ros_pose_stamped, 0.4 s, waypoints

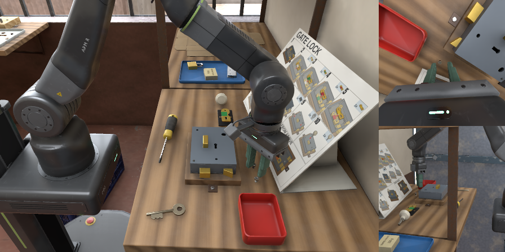R 572 -72 50, 0 0 -100, -60 80 0, 28. Camera 436 -558 537, -4 80 -60, 100 4 -1
pose: {position: {x: 0.5724, y: -0.0720, z: 0.0504}, orientation: {x: -0.318, y: 0.948, z: 0.000, w: 0.002}}
gripper: {position: 0.0281}

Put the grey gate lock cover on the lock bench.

pose: {position: {x: 0.5362, y: -0.0500, z: 0.0857}, orientation: {x: -0.003, y: 1.000, z: 0.000, w: 0.000}}
